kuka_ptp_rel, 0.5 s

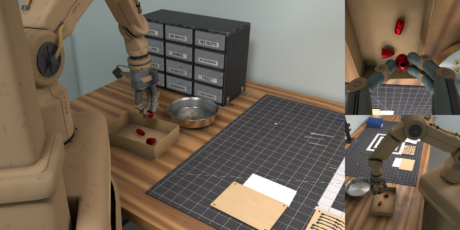R joints 30 55 88 -20 41 2, 364 -202 83, -2 -11 -99, 82 -56 5, 13, tips 0 -14 122, 10 13 123, -10 13 123. Torso joints 460. Camera -516 -147 536, 87 -12 -47, -14 -99 -1

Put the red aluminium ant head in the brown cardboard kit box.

PTP_REL {A1 -5.98, A2 2.77, A3 2.34, A4 4.82, A5 -4.44, A6 8.01}
GRIP(0.0)
